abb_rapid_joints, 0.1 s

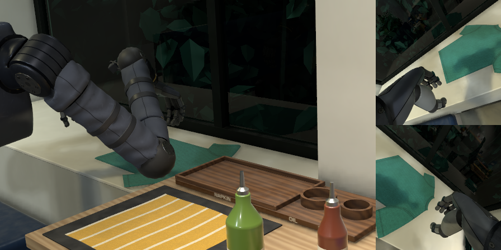R joints 34 24 -30 119 15 -106 45, 528 -173 188, 0 0 -100, 98 -18 0, 34, tips 15 23 124, 21 71 126, 4 72 125, -12 72 122, -27 74 109. L joints 38 41 -42 118 32 -87 45, 528 185 160, 0 0 -100, -100 8 0, 34, tips 15 -22 124, 21 -71 126, 4 -72 125, -12 -72 122, -28 -74 109. Torso joints 576. Base. Camera -797 -1203 652, 78 56 -27, 56 -82 -7
T_ROB_R: MoveAbsJ [33.6,24.4,-30.2,118.8,14.5,-106.1,45.2], vmax, fine, tool0;
T_ROB_R: g_MoveTo 34.1;
T_ROB_R: Set_thumb [15.0,22.7,124.5];
T_ROB_R: Set_index [20.9,71.4,125.6];
T_ROB_R: Set_middle [4.1,72.3,125.4];
T_ROB_R: Set_ring [-12.4,72.2,121.8];
T_ROB_R: Set_little [-27.3,73.8,109.2];
T_ROB_L: MoveAbsJ [38.1,41.4,-41.8,117.6,32.2,-86.6,45.0], vmax, fine, tool0;
T_ROB_L: g_MoveTo 34.4;
T_ROB_L: Set_thumb [15.2,-22.4,124.4];
T_ROB_L: Set_index [20.9,-71.4,125.6];
T_ROB_L: Set_middle [4.1,-72.2,125.4];
T_ROB_L: Set_ring [-12.4,-72.4,121.7];
T_ROB_L: Set_little [-27.6,-73.5,109.2];
Set_torso [576.3];
Set_base [0.0,0.0,0.0];

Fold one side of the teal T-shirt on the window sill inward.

T_ROB_R: MoveAbsJ [32.6,21.9,-33.5,118.1,11.0,-105.8,47.4], vmax, fine, tool0;
T_ROB_R: g_MoveTo 29.6;
T_ROB_R: Set_thumb [15.0,24.7,123.5];
T_ROB_R: Set_index [20.9,67.4,124.6];
T_ROB_R: Set_middle [4.1,69.6,125.4];
T_ROB_R: Set_ring [-12.5,69.6,121.8];
T_ROB_R: Set_little [-27.3,71.7,109.1];
T_ROB_L: MoveAbsJ [38.2,40.2,-42.5,113.4,31.9,-82.5,42.2], vmax, fine, tool0;
T_ROB_L: g_MoveTo 30.2;
T_ROB_L: Set_thumb [15.2,-24.4,123.4];
T_ROB_L: Set_index [20.9,-68.4,124.6];
T_ROB_L: Set_middle [4.1,-70.2,124.4];
T_ROB_L: Set_ring [-12.4,-69.8,121.7];
T_ROB_L: Set_little [-27.5,-71.5,109.1];
